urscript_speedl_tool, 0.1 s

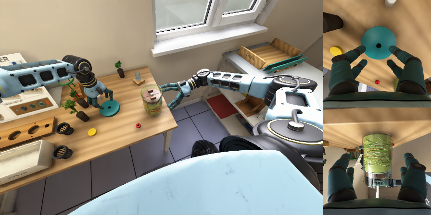R 27 475 375, -88 37 -30, 32 0 -95, 112, tips 19 -66 131, 19 66 131, -19 66 131, -19 -66 131. L -308 474 345, 0 100 -1, 52 0 86, 50, tips 19 34 132, 19 -32 131, -19 -32 131, -19 32 131. Base. Camera 557, 0 84 54, 100 0 0

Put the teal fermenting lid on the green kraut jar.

speedl(in_tool([-0.034, -0.005, 0.148, 0.00, 0.00, 0.00]), a=5) # right
rq_move(0) # right
set_thumb([0.000, 0.000, 0.000]) # right
set_index([0.000, 0.000, 0.000]) # right
set_middle([0.000, 0.000, 0.000]) # right
set_ring([0.000, 0.000, 0.000]) # right
speedl(in_tool([0.011, 0.004, 0.063, 0.00, 0.00, 0.00]), a=5) # left
rq_move(4) # left
set_thumb([0.000, 0.065, 0.003]) # left
set_index([0.000, -0.072, 0.004]) # left
set_middle([0.000, -0.073, 0.003]) # left
set_ring([0.000, 0.062, 0.003]) # left
set_base([0.000, 0.000, 0.00])
